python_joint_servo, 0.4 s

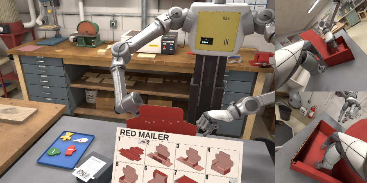R joints 44 53 -74 69 -58 49 86, 563 -239 858, 0 0 -100, -3 100 0, 34, tips 13 15 134, 16 84 135, 7 47 80, -11 43 71. L joints 46 42 -80 101 23 -9 32, 581 -20 951, 18 -41 -90, -33 83 -45, 14, tips 15 -29 134, 17 -72 135, 7 -45 77, -11 -44 71. Torso joints 880. Base. Camera 1480 -56 1568, -86 -26 -43, -28 96 -1
right.servo_j([0.763, 0.918, -1.290, 1.197, -1.017, 0.861, 1.504])
right.gripper.move(0.034)
right.move_thumb(0.013, 0.015, 0.134)
right.move_index(0.016, 0.084, 0.135)
right.move_middle(0.007, 0.047, 0.080)
right.move_ring(-0.011, 0.043, 0.071)
left.servo_j([0.806, 0.735, -1.402, 1.765, 0.407, -0.159, 0.565])
left.gripper.move(0.014)
left.move_thumb(0.015, -0.029, 0.134)
left.move_index(0.017, -0.072, 0.135)
left.move_middle(0.007, -0.045, 0.077)
left.move_ring(-0.011, -0.044, 0.071)
torso.move(0.880)
base.move(0.000, 0.000, 0.000)

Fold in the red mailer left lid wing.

right.servo_j([0.765, 0.909, -1.305, 1.177, -1.035, 0.855, 1.506])
right.gripper.move(0.019)
right.move_thumb(0.013, 0.016, 0.134)
right.move_index(0.017, 0.068, 0.133)
right.move_ring(-0.011, 0.043, 0.072)
left.servo_j([0.525, 0.692, -1.109, 1.734, 0.271, -0.114, 0.535])
left.gripper.move(0.028)
left.move_thumb(0.014, -0.019, 0.134)
left.move_index(0.017, -0.083, 0.135)
left.move_middle(0.006, -0.046, 0.079)
left.move_ring(-0.011, -0.044, 0.070)
